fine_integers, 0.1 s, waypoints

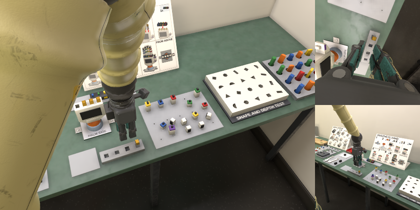R 602 -436 103, -1 0 -100, -96 -30 1, 26. Base. Camera 185 -496 751, 62 -5 -78, -6 -100 2
60168,-43610,10316,25280,-18623,-105,2603,0,0,0

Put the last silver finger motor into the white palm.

59556,-44722,8769,25339,-18497,2,2603,3,0,1
